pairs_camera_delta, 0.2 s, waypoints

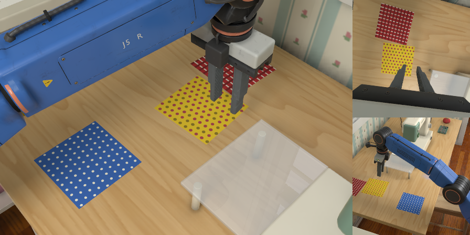R 93 -34 758, 5 61 79, 73 52 -44, 37. Camera 615, 2 -67 -74

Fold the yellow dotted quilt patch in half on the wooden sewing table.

position x=+4 y=+8 z=+23
